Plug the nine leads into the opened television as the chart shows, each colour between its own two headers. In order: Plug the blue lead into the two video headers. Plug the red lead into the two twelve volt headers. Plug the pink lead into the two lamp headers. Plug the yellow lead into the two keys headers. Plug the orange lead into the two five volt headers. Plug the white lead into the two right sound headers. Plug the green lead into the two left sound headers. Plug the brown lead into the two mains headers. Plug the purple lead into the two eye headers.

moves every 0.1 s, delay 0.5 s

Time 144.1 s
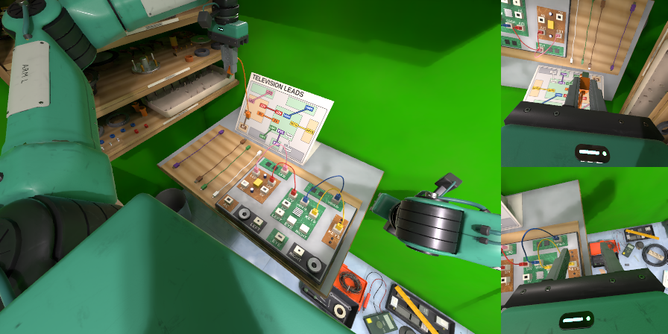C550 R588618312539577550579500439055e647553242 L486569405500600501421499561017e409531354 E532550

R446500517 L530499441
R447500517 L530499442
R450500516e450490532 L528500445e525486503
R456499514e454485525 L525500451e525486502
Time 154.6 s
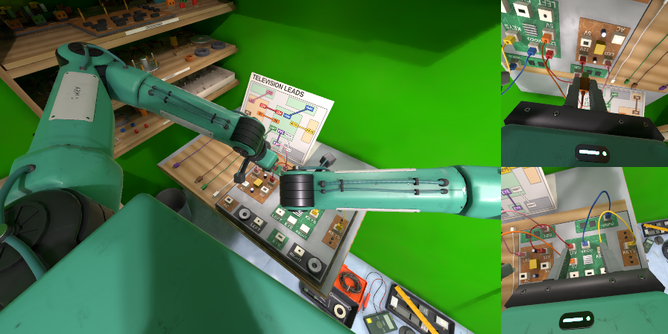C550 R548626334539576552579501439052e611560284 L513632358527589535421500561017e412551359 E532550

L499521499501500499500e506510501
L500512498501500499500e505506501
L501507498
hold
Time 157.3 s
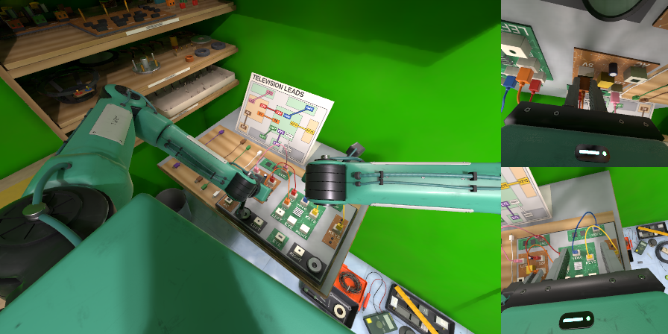C550 R557618332540576551579500439055e621552277 L514662359539578549421500561017e417575360 E532550

L500500499
L500501499
hold
hold
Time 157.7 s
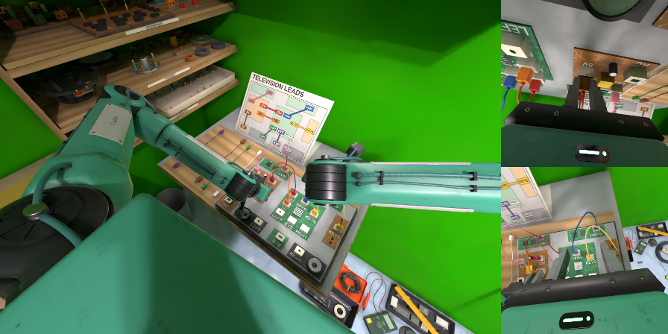C550 R557618332540576551579500439055e620551277 L514662359538578549421500561017e417574359 E532550

L500499499500500500500
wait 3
L500499499500500500514
L500499499500500500513
hold
hold
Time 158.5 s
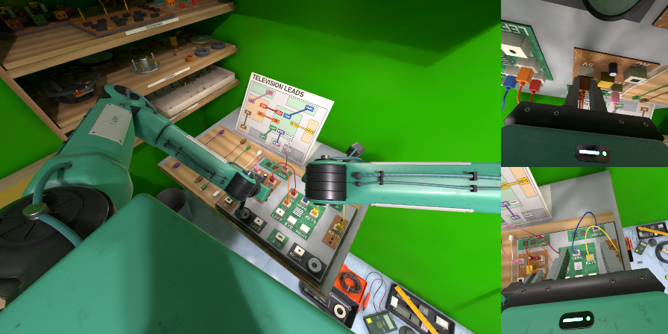C550 R557618332540576551579500439055e620551277 L514662359539578549421501562017e416575359 E532550

L500496497
L497489493500500501500
L493482490498500503500
L491476491492500507500
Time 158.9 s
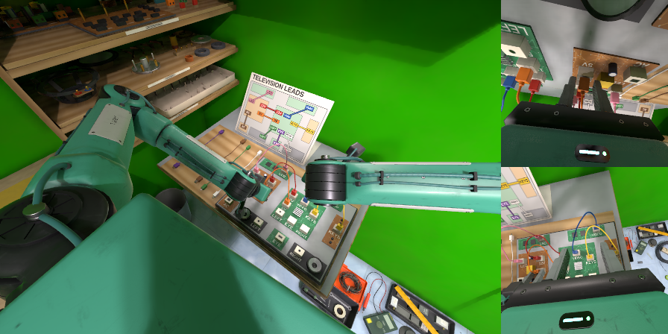C550 R557618332540576551579500439055e620551277 L514662359539578549421501562030e416574359 E532550

L485473494485500512500e493463502
L473472498479499517500
L462472501476499519500
L455473502475500520500
L452473502474500520500
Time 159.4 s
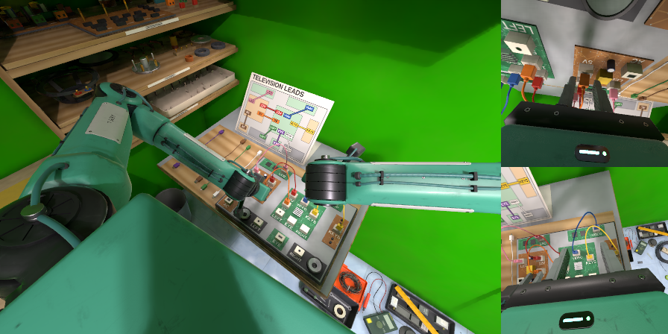C550 R557618332540576551579500439055e620551277 L513658357537580548421500562030e415572359 E532550

L450471503474499520500
L452470503474499520500
L455470503475500519500e496490497
L461472503478500517500e502490500
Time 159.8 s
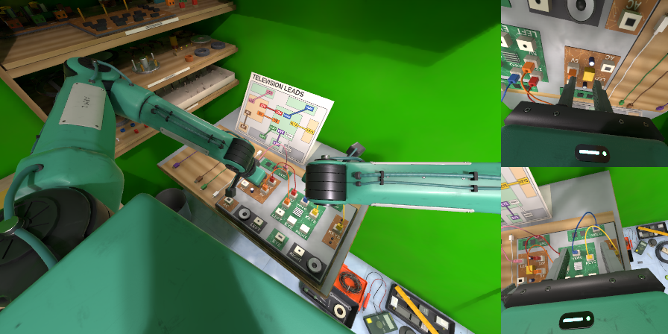C550 R557618332539576551579500439055e620551277 L501647356517596523421499561030e408556357 E532550

L471479503484500513500
L481486501490500509500
L490494500495500505500
L497498499
